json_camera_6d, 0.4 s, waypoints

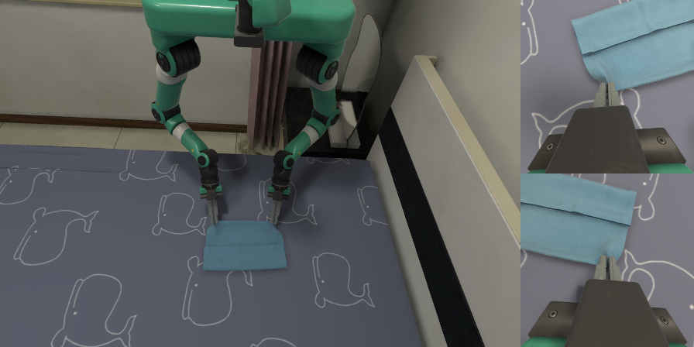R -176 179 1244, 6 96 27, -98 11 -16, 4. L 53 181 1259, -14 95 29, -99 -16 6, 3. Base. Camera 1321, 6 -63 -77
{"right": {"position": [-0.176, 0.179, 1.244], "rotation": [0.183, 0.253, -0.950, -0.981, 0.106, -0.160], "gripper": 0.004}, "left": {"position": [0.053, 0.181, 1.259], "rotation": [-0.099, 0.274, -0.957, -0.985, -0.163, 0.055], "gripper": 0.003}, "base": [0.000, 0.000, 0.000]}

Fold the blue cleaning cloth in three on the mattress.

{"right": {"position": [-0.173, 0.185, 1.215], "rotation": [0.182, 0.224, -0.957, -0.981, 0.105, -0.162], "gripper": 0.006}, "left": {"position": [0.055, 0.186, 1.231], "rotation": [-0.096, 0.243, -0.965, -0.985, -0.162, 0.057], "gripper": 0.000}, "base": [0.000, 0.000, 0.000]}
